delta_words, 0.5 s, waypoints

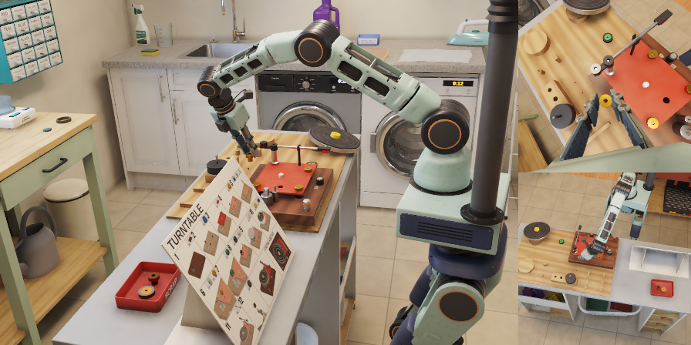R -70 656 1615, 31 88 34, 75 -1 -67, 26. Base. Camera 803, -2 42 91, 100 6 0

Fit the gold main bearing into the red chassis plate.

R right 57 down 11 near 94 cw 28 tipright 1 close 12 B500500500
